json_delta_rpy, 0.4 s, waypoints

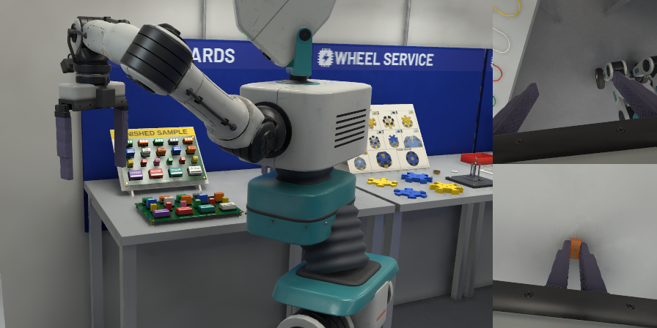R 459 -560 23, -1 0 -100, 97 24 -1, 15. L 309 391 270, 0 0 -100, 0 -100 0, 128. Base. Camera -524 1145 529, 52 -82 -22, -84 -54 3

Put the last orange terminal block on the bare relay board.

{"right": {"position": {"x": 0.4, "y": 0.9, "z": 20.8}, "rotation": {"roll": 0.0, "pitch": -0.1, "yaw": 0.0}, "grip": 0.00}, "left": {"position": {"x": 0.2, "y": -0.3, "z": 0.0}}}
